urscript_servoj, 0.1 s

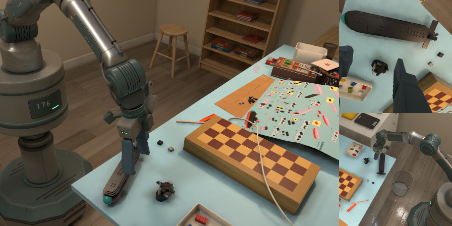R joints 8 52 66 13 56 -31, 748 -50 114, 11 17 -98, -30 95 13, 78. Torso joints 102. Camera 1179 -550 697, -48 68 -56, 78 62 9
servoj([0.1338, 0.9118, 1.1605, 0.2234, 0.9855, -0.5463])
rq_move(33)
set_torso([0.102])

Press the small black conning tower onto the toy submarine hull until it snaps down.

servoj([0.1047, 0.9718, 1.0199, 0.1922, 1.0332, -0.3629])
